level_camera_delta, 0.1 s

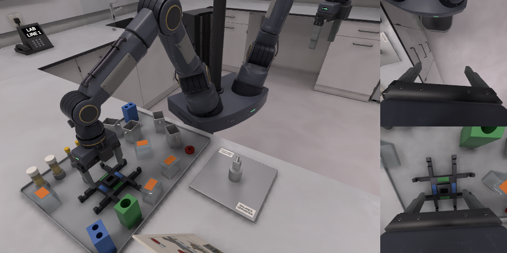R -258 497 423, 0 100 0, 55 0 84, 95. L 446 245 767, 0 100 0, 80 0 60, 110. Base. Camera 1471, -2 62 78, 100 2 0

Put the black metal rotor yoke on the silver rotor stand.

R500522500500500500500 L500500500500500500500 B500500500
